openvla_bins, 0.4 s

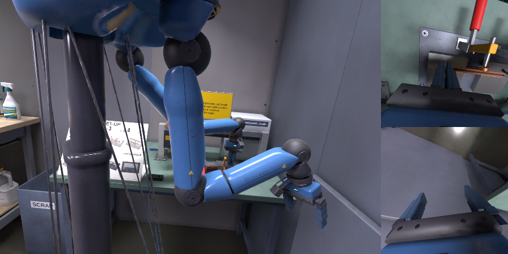R 366 278 626, 28 92 27, -46 -12 88, 94. L 224 201 1100, -16 97 18, -99 -16 0, 8. Base. Camera 528, 8 -97 -25

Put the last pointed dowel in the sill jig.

128 128 128 128 128 128 255 126 131 127 138 132 116 0 128 128 128
